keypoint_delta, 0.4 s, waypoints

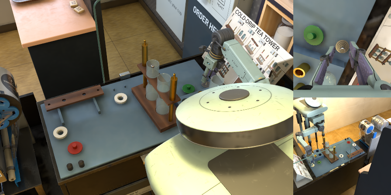R 283 1046 1078, -10 99 10, 73 0 69, 38. Base. Camera 1111, 0 74 67, 100 0 0

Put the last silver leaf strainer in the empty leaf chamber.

R499500500522500521479500479 B500500500
